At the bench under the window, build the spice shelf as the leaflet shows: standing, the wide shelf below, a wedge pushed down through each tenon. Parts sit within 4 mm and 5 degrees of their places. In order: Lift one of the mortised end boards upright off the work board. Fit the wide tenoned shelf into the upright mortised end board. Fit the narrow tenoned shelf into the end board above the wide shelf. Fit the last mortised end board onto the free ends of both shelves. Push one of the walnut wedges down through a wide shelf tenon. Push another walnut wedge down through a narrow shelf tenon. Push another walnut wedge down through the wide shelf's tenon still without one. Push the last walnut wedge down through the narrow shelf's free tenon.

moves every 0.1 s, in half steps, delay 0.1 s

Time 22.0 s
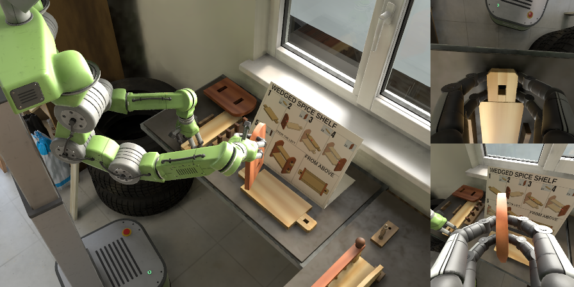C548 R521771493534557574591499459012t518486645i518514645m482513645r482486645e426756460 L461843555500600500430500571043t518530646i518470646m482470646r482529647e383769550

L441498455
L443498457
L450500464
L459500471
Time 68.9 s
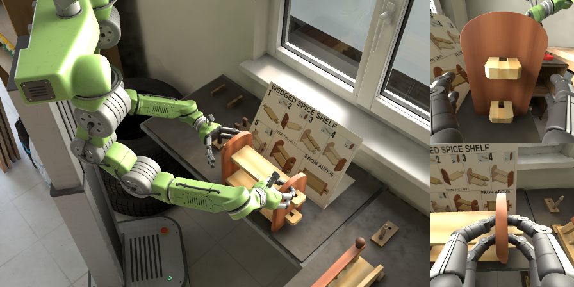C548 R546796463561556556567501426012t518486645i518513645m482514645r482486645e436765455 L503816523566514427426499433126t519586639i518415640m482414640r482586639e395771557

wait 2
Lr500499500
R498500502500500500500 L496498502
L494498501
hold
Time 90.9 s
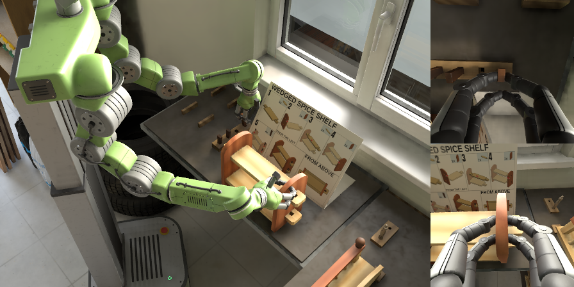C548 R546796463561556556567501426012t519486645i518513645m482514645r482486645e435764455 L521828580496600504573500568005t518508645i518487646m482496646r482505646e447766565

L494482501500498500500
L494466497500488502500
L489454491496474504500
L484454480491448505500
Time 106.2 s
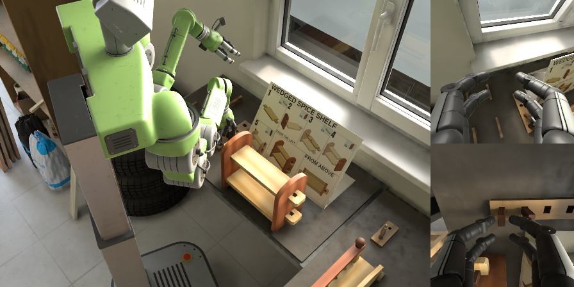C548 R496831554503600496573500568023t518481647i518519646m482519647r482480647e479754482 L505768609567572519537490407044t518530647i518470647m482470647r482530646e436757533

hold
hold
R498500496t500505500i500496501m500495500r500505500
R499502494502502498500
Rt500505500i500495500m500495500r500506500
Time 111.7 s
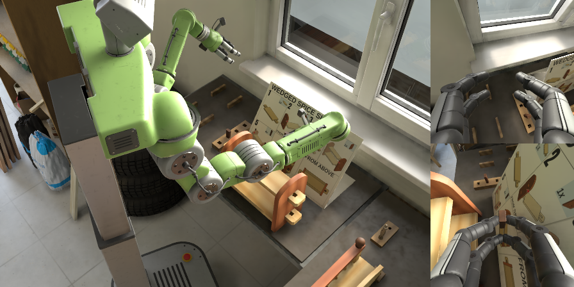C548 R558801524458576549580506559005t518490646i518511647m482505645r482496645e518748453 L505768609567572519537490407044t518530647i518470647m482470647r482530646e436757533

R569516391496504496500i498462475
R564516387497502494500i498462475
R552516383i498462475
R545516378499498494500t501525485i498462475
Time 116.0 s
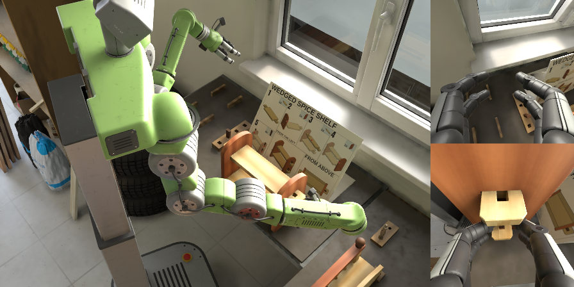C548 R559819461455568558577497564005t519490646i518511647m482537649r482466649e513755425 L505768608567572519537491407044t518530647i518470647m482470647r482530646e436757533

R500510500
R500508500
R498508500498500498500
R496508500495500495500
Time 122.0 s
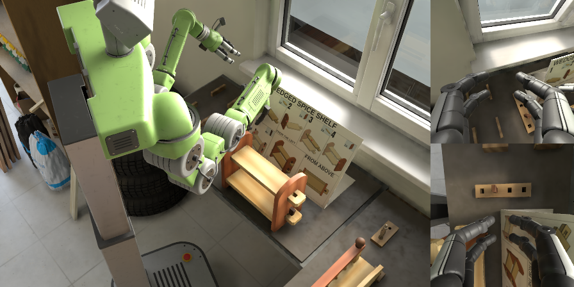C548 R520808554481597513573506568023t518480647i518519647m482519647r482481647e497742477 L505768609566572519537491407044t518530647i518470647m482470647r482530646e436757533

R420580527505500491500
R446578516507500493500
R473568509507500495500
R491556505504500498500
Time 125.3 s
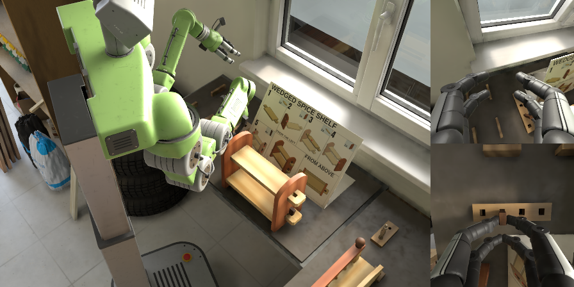C548 R506827561486598515573500568005t518491646i518512647m482504645r482495645e488750480 L505768609567572519537490407044t518530647i518470647m482470647r482530646e436757533

R547422475483492488500
R573420460480490484500
R589424446482490484500
R594430435488492486500
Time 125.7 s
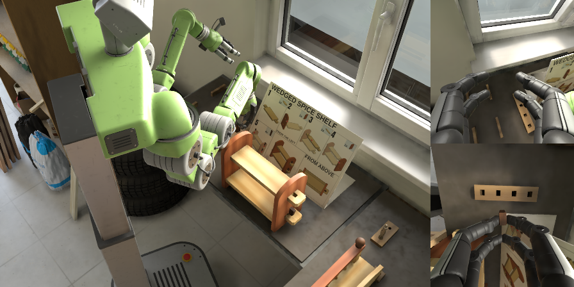C548 R518810555495600504569501572005t518491646i518512647m482504645r482495645e490744481 L505768609567572519537490407044t518530647i518470647m482470647r482530646e436756533

R593438426493496489500
R592444420497498492500
R593452414503498494500
R591456410506500497500
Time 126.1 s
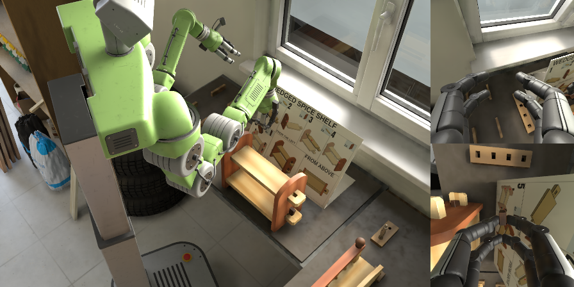C548 R538797540502600501567498575005t518491646i518512647m482504645r482495645e496740475 L505768609567572519537490407044t518530647i518470647m482470647r482530646e436756533

R588462406508502499500e529506445
R586466401510502501500e527508445
R583470397514502502500e527504443
R579472395516504504500e527500443
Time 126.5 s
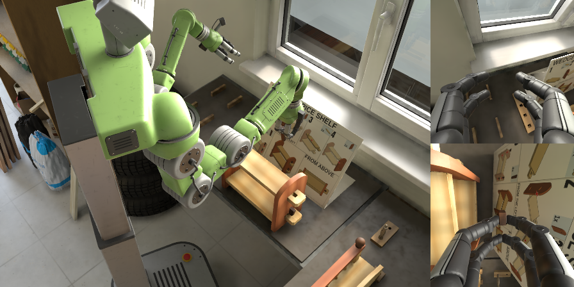C548 R554790524502600508567493574005t518491646i518512647m482504645r482495645e501741463 L505768609567572519537490407044t518530647i518470647m482470647r482530646e436756533

R573476390515504506500e529500443
R568480385515504508500e531500445
R559484378515506510500
R547490375513506512500
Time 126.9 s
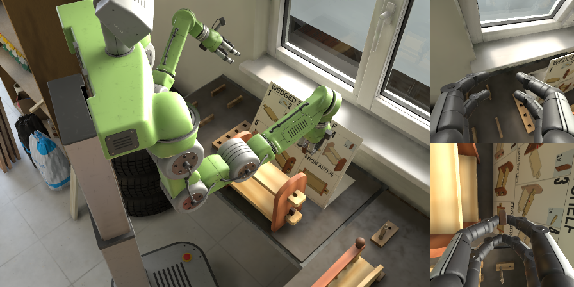C548 R572785499498598521570486570005t518491646i518512647m482504645r482495645e507741450 L505768609567572519537490407044t518530647i518470647m482470647r482530646e436756533

R529494371511506513500
R511498370506504515500
R485504375500502516500
R463510383492502515500
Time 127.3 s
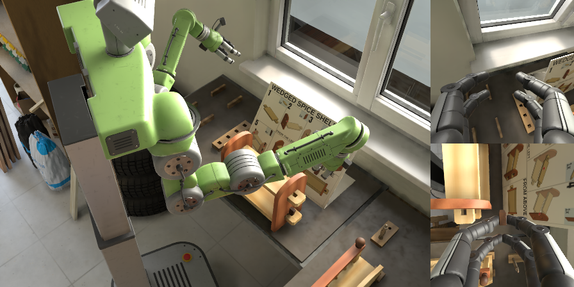C548 R577784472489595528574488567005t518491646i518512647m482504645r482495645e510739438 L506768609567572519537490407044t518530647i518470647m482470647r482530646e436756533

R454510412488500515500e477496473
R456508442489500511500e482504486
R473506473e489504495
R489502491496498504500e498500500
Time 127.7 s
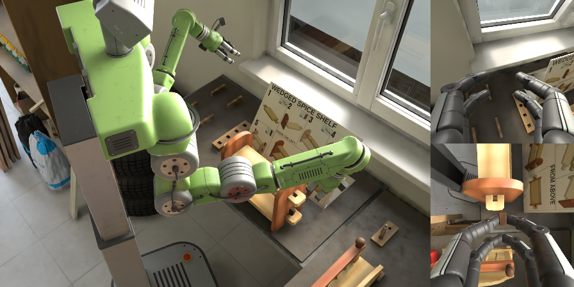C548 R569786455482596523575498566005t518491646i518512647m482504645r482495645e506738431 L505768608567572519537491407044t518530647i518470647m482470647r482530646e436756533

hold
hold
R498500500
hold
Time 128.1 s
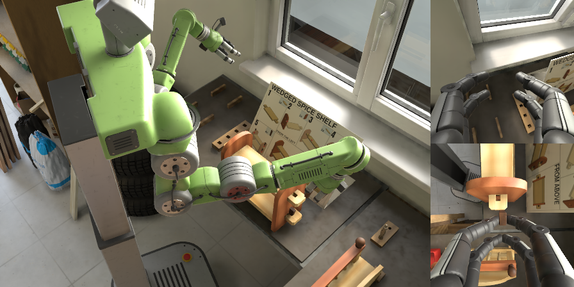C548 R569786455480596522574500567005t518491646i518512647m482504645r482495645e505738431 L506768609566572519537491407044t518530647i518470647m482470647r482530646e436756533

R494500499
hold
hold
R498498500
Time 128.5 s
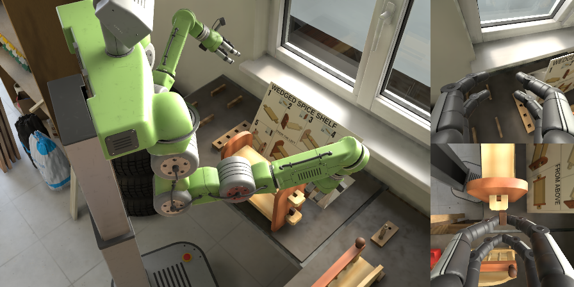C548 R568786455480596521574500567005t518491646i518512647m482504645r482495645e505739431 L505768609567572519537491407044t518530647i518470647m482470647r482530646e436756533

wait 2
R498500504 B500499499
R498500514 B499498496
R501498524500498500500 B498496492
R502498536500494500500 B496494488
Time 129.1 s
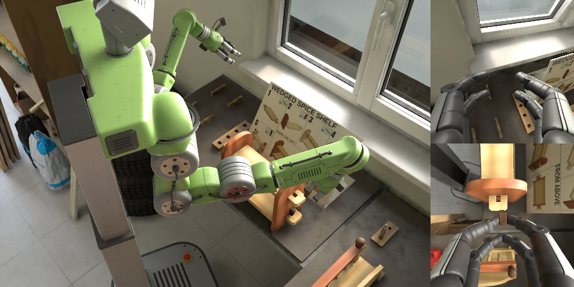C548 R568786455480596521574500567005t518491646i518512647m482504645r482495645e505739431 L506768608567572519536490407044t518530647i518470647m482470647r482530646e436756532

R501498544502494500500 B495491485
R500500552502492500500 B495490482
R501498559500492498500 B495489480
R504498565500492498500 B494489478
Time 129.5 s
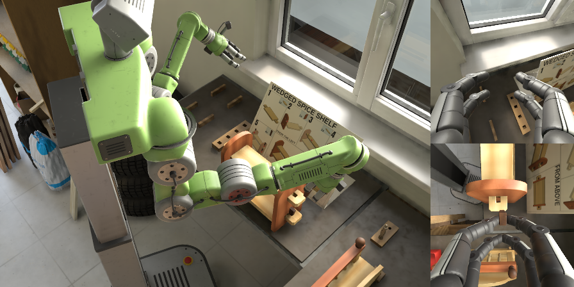C548 R568786455480596521574501567005t518491646i518512647m482504645r482495645e506738428 L511768602567572516533490406044t518530647i518470647m482470647r482530646e439756528

R502500565502492500500 B493489478
R501498563502492500500 B494489479
R499498556500492498500 B495490481
R502498551500494498500e515506524 Le502498502 B495491483
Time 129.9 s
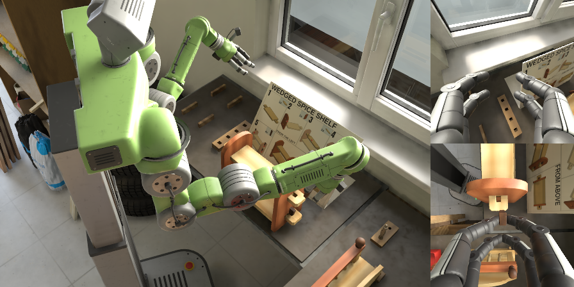C548 R568787455480596521574501567005t518491646i518512647m482504645r482495645e506737423 L520768590568572512526491404044t518530647i518470647m482470647r482530646e442756522

R501498540 B496493487
R501498528502496500500 B497495491
R498498516 B499497494
hold
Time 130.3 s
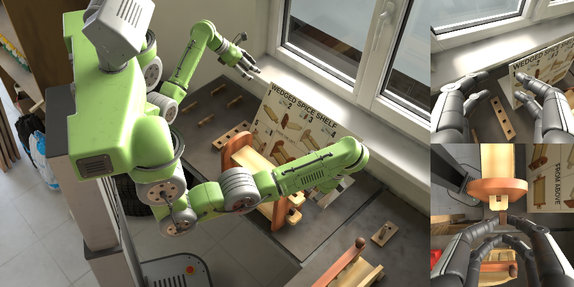C548 R568786455480596521575500567005t518491646i518512647m482504645r482495645e507737421 L524768583569572509523491403044t518530647i518470647m482470647r482530646e444756518

hold
hold
hold
hold
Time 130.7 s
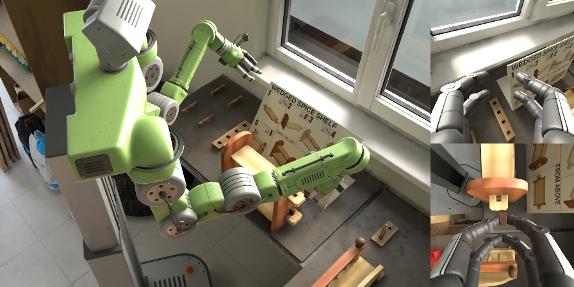C548 R568786454480596522574500567005t518491646i518512647m482504645r482495645e507737420 L525768582569572508522491403044t518530647i518470647m482470647r482530646e445756518

hold
Rt500525486
hold
hold
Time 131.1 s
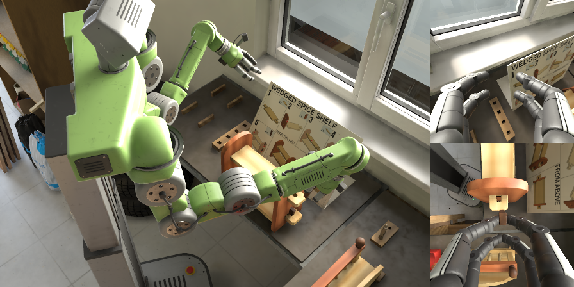C548 R568786454480596522574500567005t518491646i518512647m482504645r482495645e507737420 L525768582569572508522491403044t518530647i518470647m482470647r482530646e445756518

R490504503500496500500 Le498488496
R481508506500492498500
R479510508500490498500
R481510506500492500500
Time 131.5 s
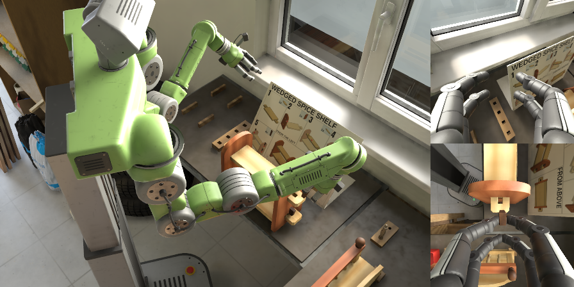C548 R566788455480596521572500570005t518491646i518512647m482504645r482495645e505738421 L525768582569572508522490403044t518530647i518470647m482470647r482530646e444754517

R490504503500496500500
hold
hold
hold
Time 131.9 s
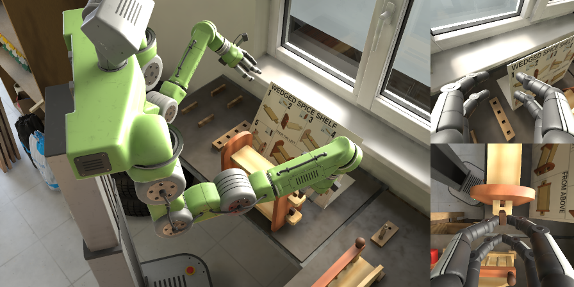C548 R564789456479596521570500572005t518491646i518512647m482504645r482495645e504739421 L525768582569572508522491403044t518530647i518470647m482470647r482530646e444755517

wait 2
R494498499
R492498503498502498500
R489498505498502496500
R489500507496502496500
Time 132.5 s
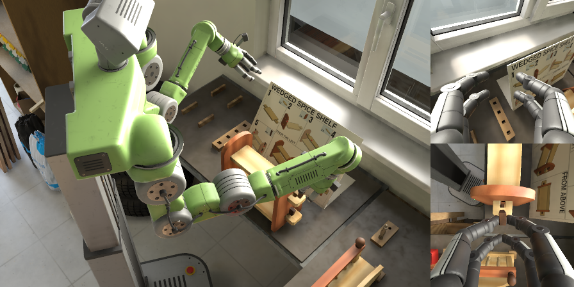C548 R564789456480596521570500571005t518491646i518512647m482504645r482495645e503739421 L525768582569572508522491403044t518530647i518470647m482470647r482530646e444755517

R489500507
R489498507498504498500
R489500507496504496500
R489500507
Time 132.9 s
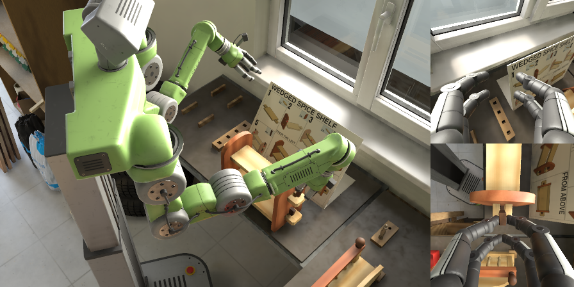C548 R562789458483597519572499570005t518491646i518512647m482504645r482495645e500740421 L525768582569572508522491403044t518530647i518470647m482470647r482530646e444755517

R489498507498502498500
R489498507498504496500
R489502505
R492502503
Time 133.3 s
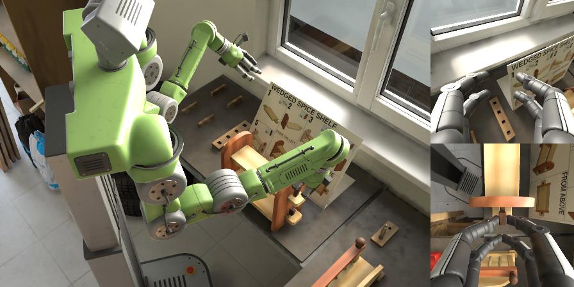C548 R560789460485597517573499569005t518491646i518512647m482504645r482495645e498741422 L525768582569572508522491403044t518530647i518470647m482470647r482530646e444755517

R496504500
R498508498
R498510498498500500500
R498510500
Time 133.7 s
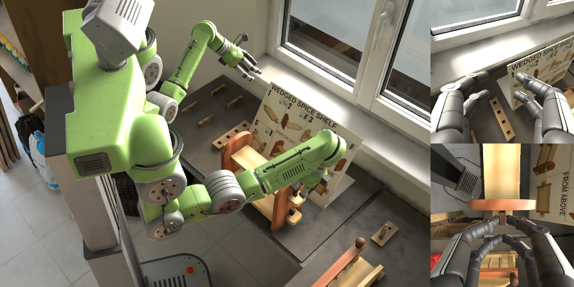C548 R559790460487598517573498568005t518491646i518512647m482504645r482495645e497742422 L525768582569572508522490403044t518530647i518470647m482470647r482530646e444755517

R496510500496500498500
R496508500495500493500
R496508500495500493500
R496508502495500493500
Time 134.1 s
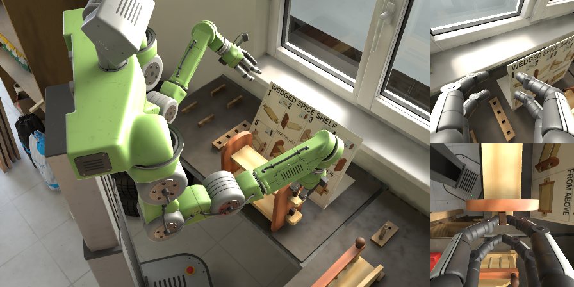C548 R559792461488598514573499568005t518491646i518512647m482504645r482495645e496744422 L525768582569572508522491403044t518530647i518470647m482470647r482530646e444755517

R496510502
R496512500
R498512498
R498512498502500502500
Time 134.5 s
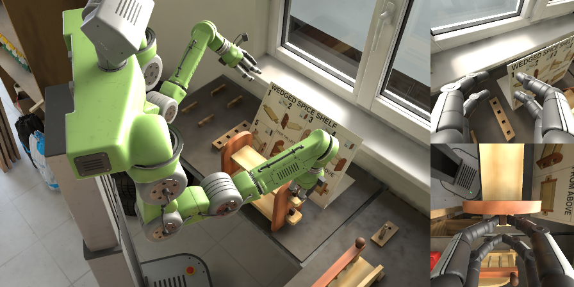C548 R559795461491599512573498568005t518491646i518512647m482504645r482495645e495746423 L525768582569572508522491403044t518530647i518470647m482470647r482530646e444755517

R498510498504500502500
R498510498504500502500
R498510498504500504500
R498510498504500502500
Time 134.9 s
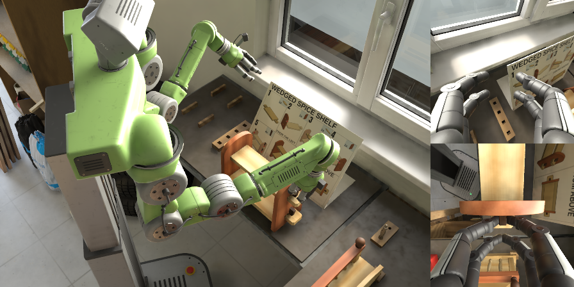C548 R559797461490599513573498568005t518491646i518512647m482504645r482495645e495747423 L525768582569572508522491403044t518530647i518470647m482470647r482530646e444755517

R498510500
R496508500502500500500
hold
R496502498
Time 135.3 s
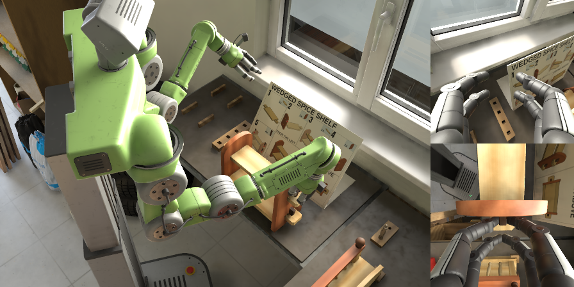C548 R559799461488598515573498568005t518491646i518512647m482504645r482495645e495748422 L525768582569572508522491403044t518530647i518470647m482470647r482530646e444755517

hold
hold
hold
Rt500516493i500474487m500479488r500521488
R498498498t500503499i500495498m500496498r500504498
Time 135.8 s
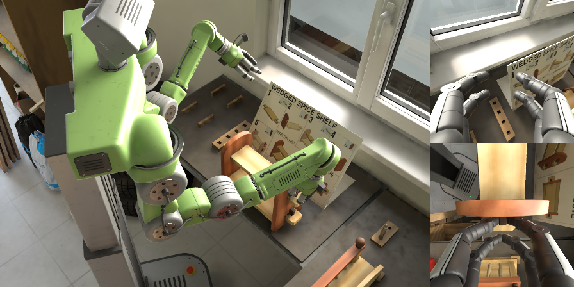C548 R559800461488598516573498568005t518491646i518512647m482504645r482495645e495748422 L525768582569572508522491403044t518530647i518470647m482470647r482530646e444755517

Rt500499500i500501500m500501500r500499500
R500494496t500499500i500501500m500501500r500499500
R510480487t500499500i500501500m500501500r500499500
R521464476502502498500t500498499i500502499m500502499r500498499
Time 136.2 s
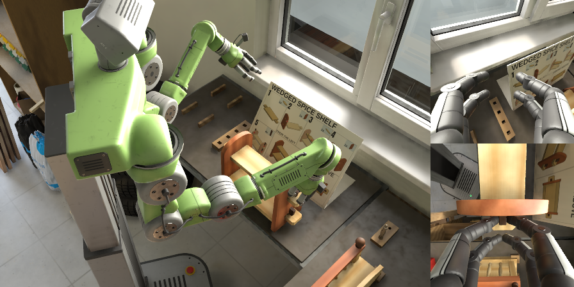C548 R559799461488598516573498568010t518488647i518514647m482507646r482492646e495748422 L525768582569572508522491403044t518530647i518470647m482470647r482530646e444755517

R525458473510510487500t500493499i500507499m500510500r500491500
R527462477519518476500t500487499i500512499m500516500r500485500
R522472482526526469500t500483500i500516500m500520501r500481501
R520474488528528465500t500482500i500517500m500521501r500480501
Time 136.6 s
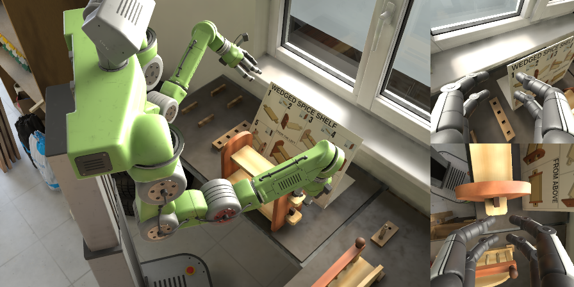C548 R565791457501597525578483560027t518479646i518522646m482517646r482483646e494747419 L525768582569572508522490403044t518530647i518470647m482470647r482530646e444755517

R517478492528530465500t500482501i500518501m500521501r500480501
R519480492528530465500t500482500i500518500m500520500r500480500
R519482492528530465500t500482500i500519500m500520500r500480500
R517482492528528467500t500482500i500519500m500519500r500480500
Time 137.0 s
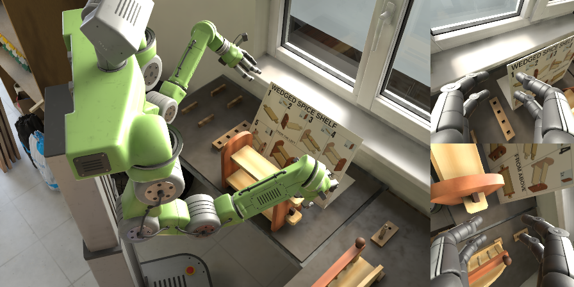C548 R570786455531586541581453536070t518456647i518543647m482541647r482459647e481756413 L525768582569572508522490403044t518530647i518470647m482470647r482530646e444755517

R513486493521522472500t500482500i500519500m500519500r500480500
R509490495515516480500t500484500i500519499m500519499r500481499
R502494498507510489500t500486500i500517499m500519499r500482499
hold
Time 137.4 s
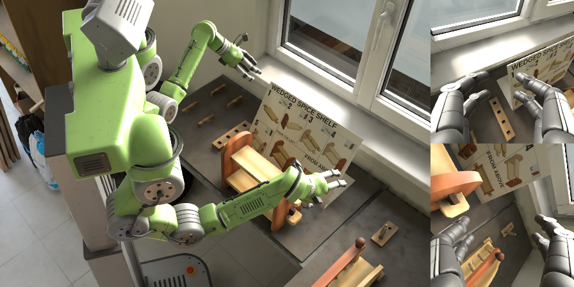C548 R574783454552572546575436516115t518434647i518566647m482564647r482435647e471762410 L525768582569572508522491403044t518530647i518470647m482470647r482530646e444755517

Rt500495500
Rt500496499
R498500498t500498500
hold
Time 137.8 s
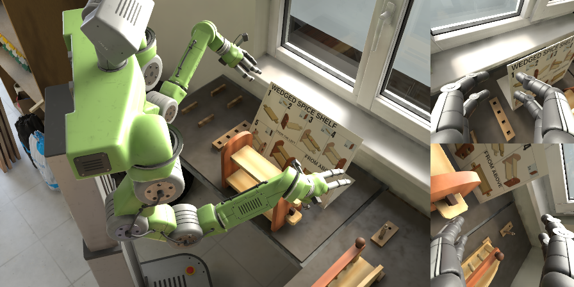C548 R574783455552572546575436516126t518426646i518574646m482575646r482426646e470762410 L525768582569572508522491403044t518530647i518470647m482470647r482530646e444755517

hold
hold
hold
hold
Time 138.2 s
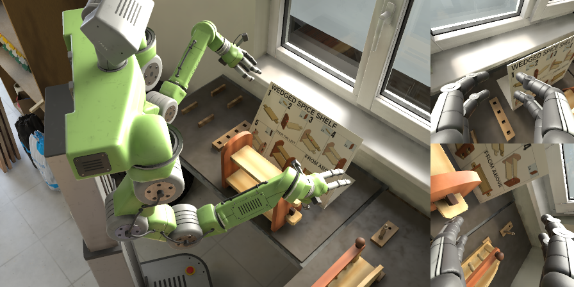C548 R574783455552572546575436516126t518426647i518574646m482575646r482426646e469762410 L525768582569572508522491403044t518530647i518470647m482470647r482530646e444755517

hold
hold
hold
hold
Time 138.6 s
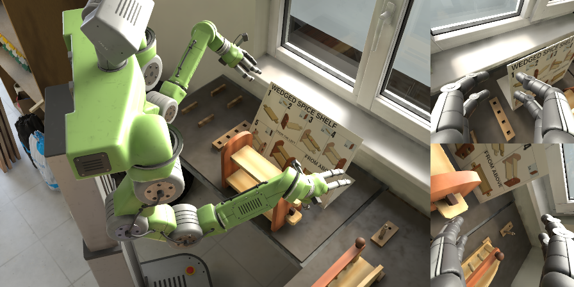C548 R574783455552572546575436516126t518426647i518574646m482575646r482426646e470762410 L525768582569572508522491403044t518530647i518470647m482470647r482530646e444755517

done
